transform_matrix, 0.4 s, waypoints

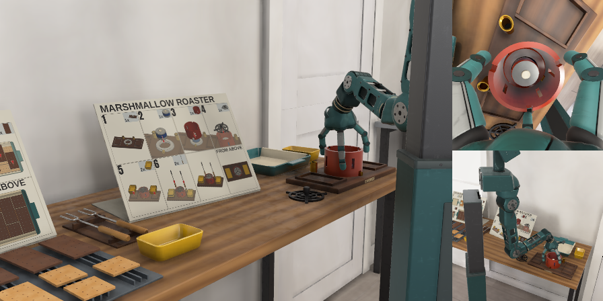R 461 102 73, 18 -17 -97, -71 -71 -1, 132, tips 0 -75 152, 64 37 153, -64 37 153. Base. Camera -1130 470 408, 98 -1 -20, -1 -100 0
matrix: 0.682 -0.709 0.180 0.461 -0.688 -0.705 -0.171 0.102 0.248 -0.008 -0.969 0.073; gripper: 0.132; thumb: 0.000 -0.075 0.152; index: 0.064 0.037 0.153; middle: -0.064 0.037 0.153
base: 0.000 0.000 0.000

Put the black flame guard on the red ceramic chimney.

matrix: 0.690 -0.700 0.184 0.455 -0.683 -0.714 -0.155 0.107 0.240 -0.018 -0.971 0.119; gripper: 0.133; index: 0.066 0.038 0.152
